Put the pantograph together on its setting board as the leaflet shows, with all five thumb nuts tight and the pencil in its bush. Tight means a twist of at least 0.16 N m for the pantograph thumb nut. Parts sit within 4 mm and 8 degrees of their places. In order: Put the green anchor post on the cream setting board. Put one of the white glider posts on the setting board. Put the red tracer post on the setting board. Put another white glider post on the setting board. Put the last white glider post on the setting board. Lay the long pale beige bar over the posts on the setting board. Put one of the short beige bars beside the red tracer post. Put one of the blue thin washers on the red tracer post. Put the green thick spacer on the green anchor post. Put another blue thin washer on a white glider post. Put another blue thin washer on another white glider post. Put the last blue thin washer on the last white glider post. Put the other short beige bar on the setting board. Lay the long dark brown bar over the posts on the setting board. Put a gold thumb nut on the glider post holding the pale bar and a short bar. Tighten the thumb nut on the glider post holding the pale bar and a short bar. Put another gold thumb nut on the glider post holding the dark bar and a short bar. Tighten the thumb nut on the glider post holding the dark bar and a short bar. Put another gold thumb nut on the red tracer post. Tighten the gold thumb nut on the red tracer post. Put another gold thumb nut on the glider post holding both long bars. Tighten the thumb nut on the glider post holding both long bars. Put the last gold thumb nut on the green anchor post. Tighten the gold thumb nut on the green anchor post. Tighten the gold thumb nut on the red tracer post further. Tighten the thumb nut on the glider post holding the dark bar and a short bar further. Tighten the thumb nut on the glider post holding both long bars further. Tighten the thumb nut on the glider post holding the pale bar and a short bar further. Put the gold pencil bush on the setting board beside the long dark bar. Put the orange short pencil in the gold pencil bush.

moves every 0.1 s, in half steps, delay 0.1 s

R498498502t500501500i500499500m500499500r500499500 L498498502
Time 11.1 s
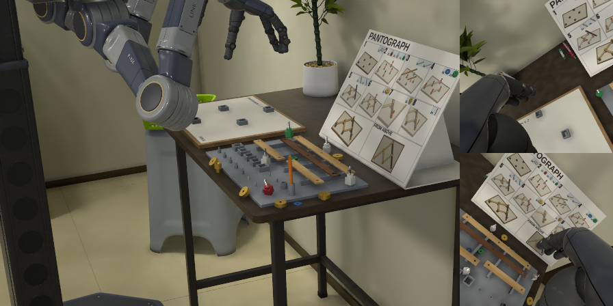C520 R505585649499600499590501544096t515488623i521606624m504606625r487607622l472604602e462598602 L488581729500600499410500456096t515512623i521394624m504394625r487393622l472396602e430596706

R501514494502492498500t500509501i500491501m500491500r500491500l500493504e475516494
R505538481507480495500t500511501i500487501m500488500r500488500l500491505e439538488
R507554471511472494500t500515501i500486501m500488500r500488500l501491504e421550489 L496500499
R509558469513470494500t500513500i500488500m500488500r500488500l501490504e434554505
R511556471511470496500t500513500i500488500m500488500r500488500l500492503e454554521
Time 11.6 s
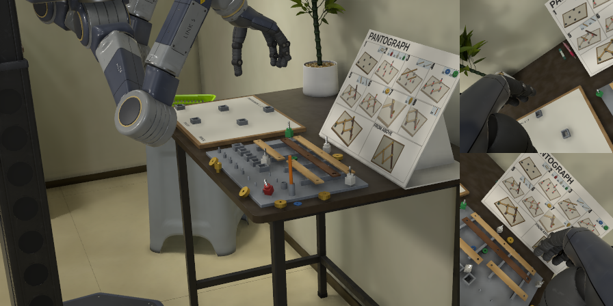C520 R506592645501600504583497555080t515499624i521593625m504595625r488595622l472596607e451604600 L488581729500600499410500456096t515512623i521394624m504394625r487393622l472396602e430596706

R511556473511470496500t500513500i500489500m500488500r500488500l500487502e467550527
R509558471511468496500t500513500i500488500m500488500r500488500l500487500e474542524
R509558471512468498500t500511500i500488500m500488500r500488500l500490499e482532521
R511558471512470498500t500509500i500487500m500488500r500488500l500491499e491522517
R513558472511470498500t500509500i500494500m500488500r500488500l500489500e498514514
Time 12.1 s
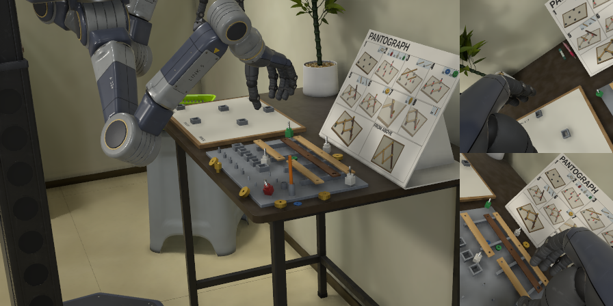C520 R510610637501598518562485577039t515520624i521572626m504575625r488575622l472577609e442617606 L488581729500600499410500456096t515512623i521394624m504394625r487393622l472396602e430596706

R513558472510470500500t500508500i500494500m500495500r500495500l500494500e505506507
R513556474512470500500t500503500m500495500r500496500l500495500e512498502
R510552475512472500500t500499500i500498500m500499500r500498500l500498500
R508546477508474501500t500506498i500495499m500496499
R505532485504482501500t500501500i500499500m500499500
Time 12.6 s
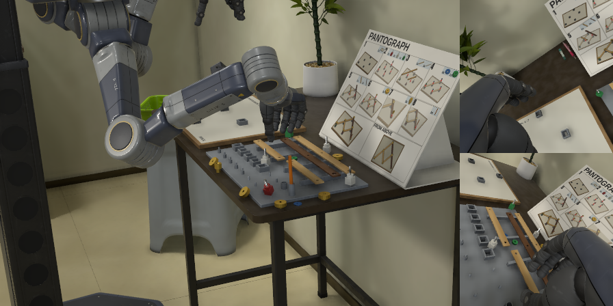C520 R514624630495596528541476588023t515527625i521565626m504565625r488566622l472568609e444618608 L488581729500600499410500456096t515512623i521394624m504394625r487393622l472396602e430596706

R501512494t500506499i500496499m500498499
R498500500t501509498i500496499m500498499
Rt500499500i500501500m500501500
Rt500497501m500501501
Ri500504501
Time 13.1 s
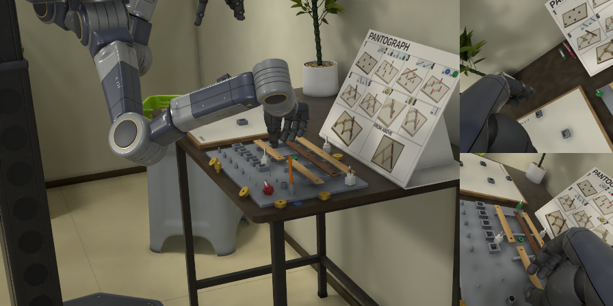C520 R515629628493595529534475591014t515534623i521561625m504563625r488565622l472567609e446617607 L488581729500600499410500456096t515512623i521394624m504394625r487393622l472396602e430596706

hold
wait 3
B500495500
B499486500
R498498498 B499477501
R499500494502500500500 B498468501
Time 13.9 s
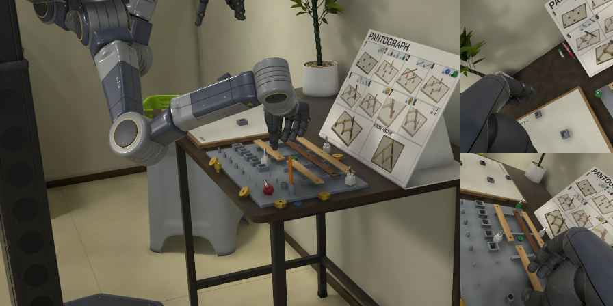C520 R515628627493596529534475591020t515530624i521564626m504564625r488565622l472567609e447617605 L488581729500600499410500456096t515512623i521394624m504394625r487393622l472396602e431596703

B498461501
B498454502
B498449502
B497445502
B497443502
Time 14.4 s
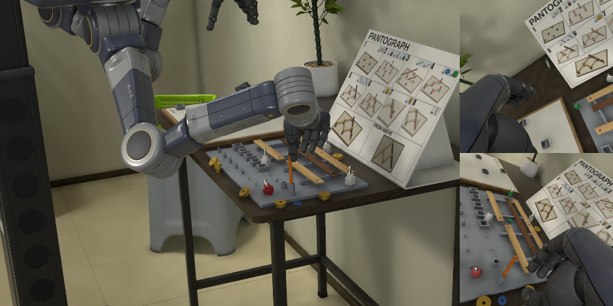C520 R524629609493595529533475591020t515530624i521564626m504564626r488565622l472567609e456617585 L496581710500600499410500456096t515512623i521394624m504394625r487393622l472396602e439596683

R498498502 B497442502
B498442502
B498443502
B497446502
B497451501
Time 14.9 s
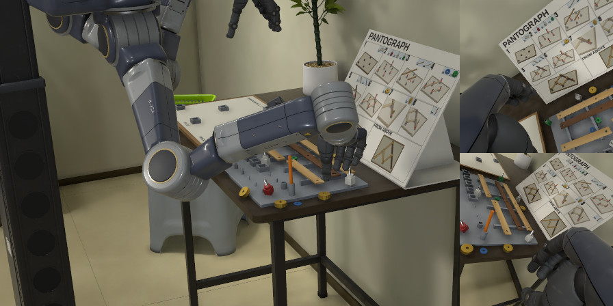C520 R538629578492595529533475591020t515530624i521564626m504564625r488565622l472567609e469617557 L509581679500600499411500455096t515512623i521394624m504394625r487393622l472396602e452596655

B498458501
B499465501
B499472501
B499480501
B499490500
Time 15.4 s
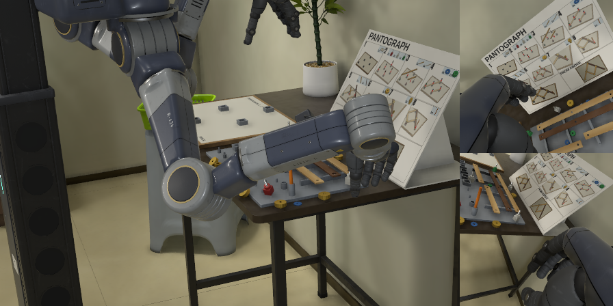C520 R547629559492595529532475591020t515530624i521564626m504564625r488565622l472567609e478617537 L518581659500600499411500455096t515512623i521394624m504394625r487393622l472396602e460596635

hold
hold
hold
hold
hold
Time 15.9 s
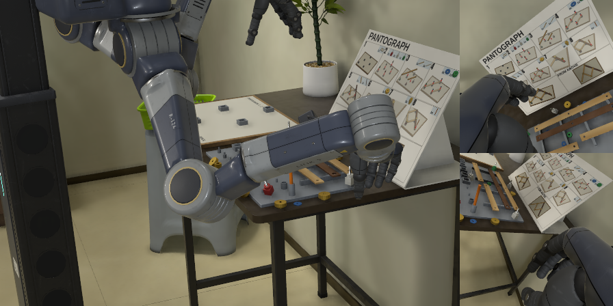C520 R548628557492595529532475591020t515530624i521564626m504564625r488565622l472567609e479617535 L518581658500600499411500454096t515512623i521394624m504394625r487393622l472396602e461596633

hold
hold
hold
hold
hold
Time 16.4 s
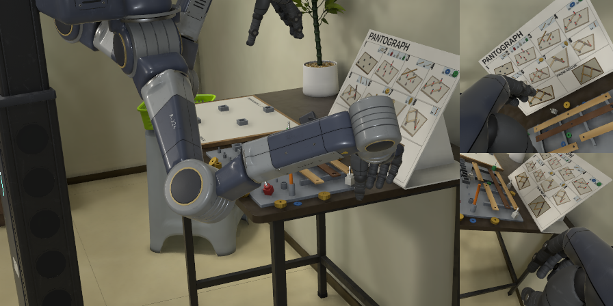C520 R548629557492595529532475591020t515530624i521564626m504564625r488565622l472567609e479617534 L519581657500600499411500455096t515512623i521394624m504394625r487393622l472396602e461596633

Lm500501500
Li498500500m500515500r500508501l500501501
Li496500500m500547485r500538496l502520507
Li495500500m501555465r502563471l505552499
Lm502543453r502555450l507563472
Li498500500m502519463r502528451l505543452
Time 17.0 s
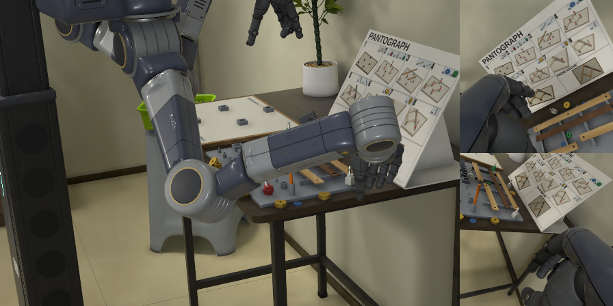C520 R548629557492595529532475591020t515530624i521564626m504564625r488565622l472567609e479617534 L519581657500600499411500455087t515512623i518395624m504426619r487417621l473407607e461596633

Lr501506472
Ll500500481
Lr500499497
L500506512500498500500t500492501i499508501r500499498l501500498e495502495
L504520533500494500500t500488501i499511501e490502490
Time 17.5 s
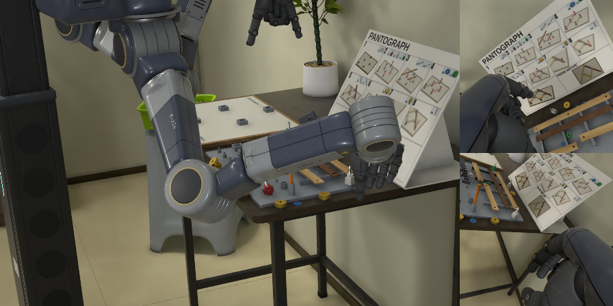C520 R548629557492595529532475591020t515530624i521564626m504564625r488565622l472567609e479617534 L519581657500600499411500455072t515512623i516395624m506457575r490460568l478461561e461596633

L506538554500488500500t500487501i500512501e483506485
L507556572500482500500t500487500i500513500e475510481
L507568581500480500500t500487500i500513500e476512485
L509574583500478498500t500487500i500513500e487524504
L509574583502478498500t500487500i500513500e498538522
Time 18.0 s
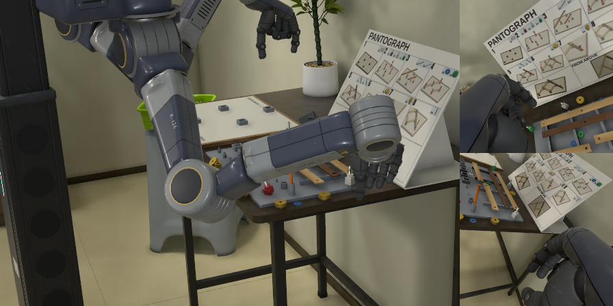C520 R548629557492595529532475591020t515530624i521564626m504564625r488565622l472567609e479617534 L521593672500600499417499444043t515494624i515414625m506457575r490460566l479461560e457597629

L509574583502478500500t500489500i500512500
L511572581500480500500t500491500i500505500
L511572581500480498500t500497500i500505500
L507572583500480498500t500498500
L507572583500478498500t500501500i500501500
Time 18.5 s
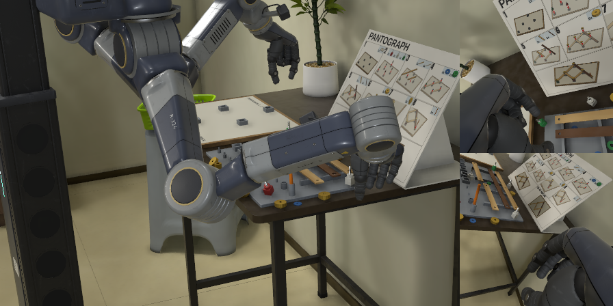C520 R548629557492595529532475591020t515530624i521564626m504564625r488565622l472567609e479617534 L525613695500600499430499429021t515479624i515427625m506457574r490460566l479461560e458607638

L507572581500478498500t501492499i501508499m500500499r500500499l500500498
L510572579502480500500t500498500i500501500m500499500r500501500l500500499
L509566571502482500500t500494499i500506499m500500499r500500499
L506554556500486498500t499502500i499497500m500500501r500500501l500500501
L503542537500490498500
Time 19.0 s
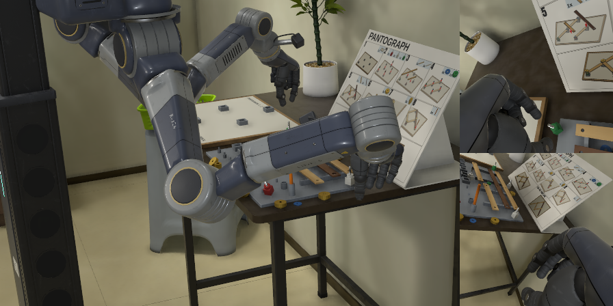C520 R548629557492595529532475591020t515530624i521564626m504564625r488565622l472567609e479617534 L528633716500600500444500417015t516475624i516433625m506456574r490460566l479461559e459614648

L500534522500492498500
L498522510
hold
L498500502
hold
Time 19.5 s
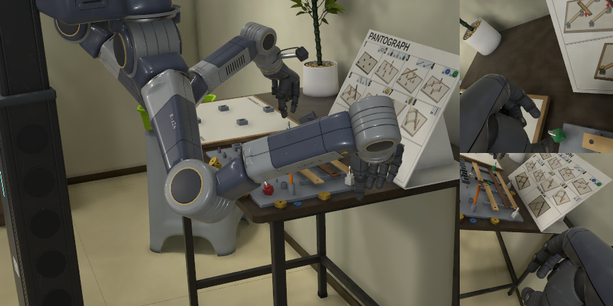C520 R548629556492595529532475591020t515530624i521564626m504564625r488565622l472567609e479617534 L528641722501600499449500414018t515476624i515430625m506457575r490460567l478461560e459617651

hold
hold
hold
L496498501
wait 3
L496516499500498500500
L494536499
L496540499502498500500
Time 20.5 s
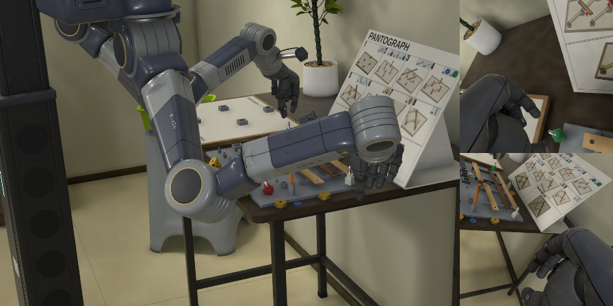C520 R548629557492595529532475591020t515530624i521564626m504564625r488565622l472567609e479617534 L528642722501600499450500414018t515476624i515430625m506457575r490460567l478461560e458618651

L498536502
L498530502500500500500
L496524499
L498516500
L498510500
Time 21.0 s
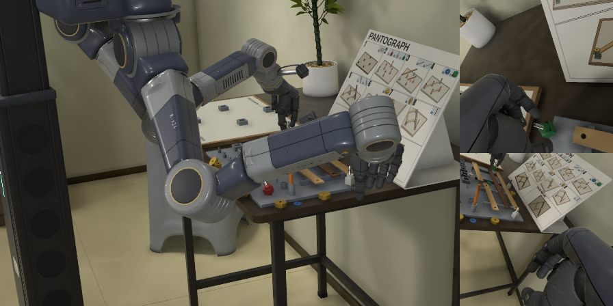C520 R548629557492595529532475591020t515530624i521564626m504564625r488565622l472567609e479617534 L528651722500600500451500413018t515476624i515430625m506457575r490460567l478461560e454622652

L498506502
L498504500
hold
hold
Lt500496500i500503500
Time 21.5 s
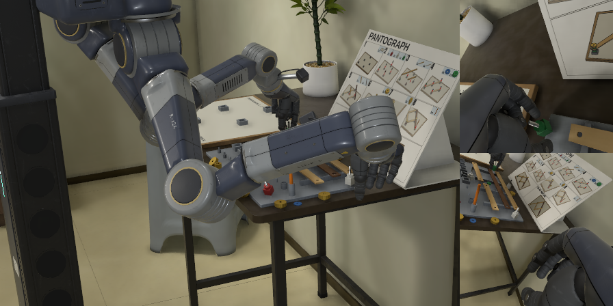C520 R548629557492595529532475591020t515530624i521564626m504564625r488565622l472567609e479617534 L528653722500600500450500413018t515476624i515430625m506457575r490460567l478461560e453622653

hold
Lt500496500i500504500
Lt500496500i500504500
Li500504500
Lt500497500i500504500
L498500502t500497500i500504500
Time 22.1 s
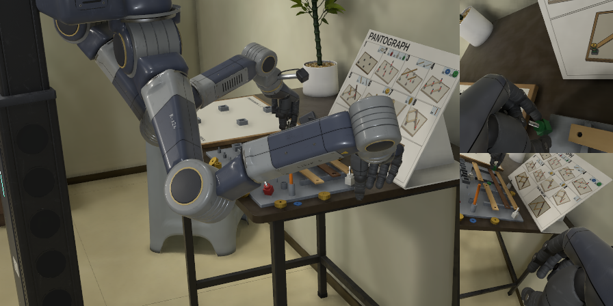C520 R548629557492595529532475591020t515530624i521564626m504564625r488565622l472567609e479617534 L528653722501600500450500413010t515471624i515435625m506457575r490460567l478461560e453622653

Lt500497500i500504500
Lt500497500i501504500
Lt500497500i500502500
Lt500496499i501505499m500500499r500500499l501500499
Lt501490497i502511496m500500497r500500497l501500497
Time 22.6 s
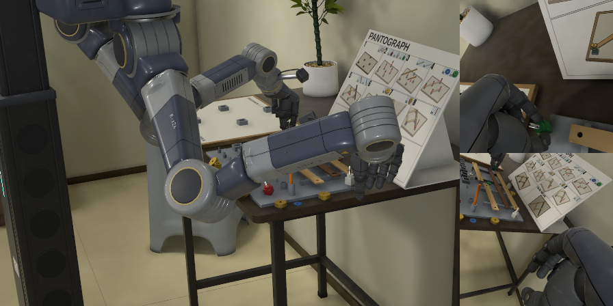C520 R548629557492595529532475591020t515530624i521564626m504564625r488565622l472567609e479617534 L528653722501600500450500413005t515468624i516439626m506457575r490460567l478461560e453622653

Lt502484495i503517494
Li502515494m500500497r500500497
Lt501484494i502516494m500500497r500500497l501500497
Lm500500497
Lm500500497r500500497
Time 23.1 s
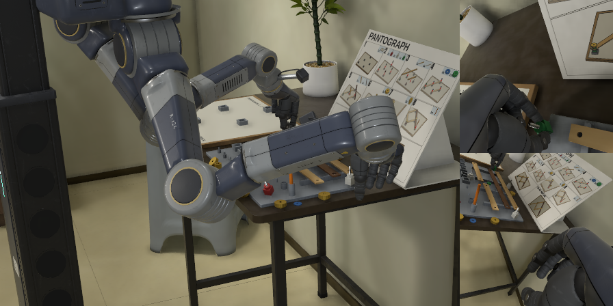C520 R548629557492595529532475591020t515530624i521564626m504564625r488565622l472567609e479617534 L528653722501600500450500413003t515467624i516441625m506456571r490460563l479461557e453622653

L498494502t502484495m500500497r500500497l500500498
L496478501
L490460508m500500497r500499497l500499498
L470456531500508500500e514490503
L445464553500514500500m500500497l500499499
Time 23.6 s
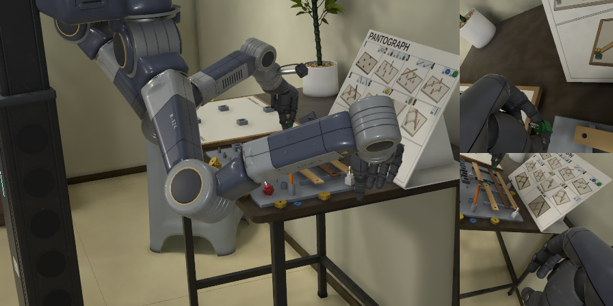C520 R548629557492595529532475591020t515530624i521564626m504564625r488565622l472567609e479617534 L527649723501600500450500413003t515466624i516441625m507456567r490460559l479461553e455621653

L430478570500518500500
L422490579500520500500m500499498r500499499l500499499
L419496583500520500500
L420498581498520500500e511506551
L422500581498520500500r499499499l500499499e516502558
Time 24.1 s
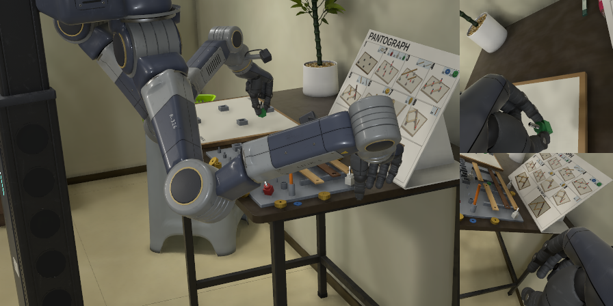C520 R548629557492595529532475591020t515530624i521564626m504564625r488565622l472567609e479617534 L509644741501600500437500422003t515466624i516441625m507455563r490459557l478459552e456624661

L422498579500520500500e516500566
L422500579502520500500e515498572
L422500579500520500500e514494578
L424500579500520500500e512488588
L426500580500520500500e507484593
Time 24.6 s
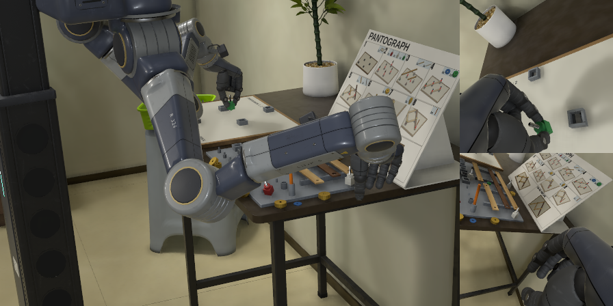C520 R548629557492595529532475591020t515530624i521564626m504564625r488565622l472567609e479617534 L489644762500600499423500436003t515466624i516441625m507455563r490458556l478458551e460623680

L424500579500520500500e500482596
L422500579500520498500e494478599
L422500577500520498500e483474601
L424498577502520500500e473472599
L429500574502518500500e467472591
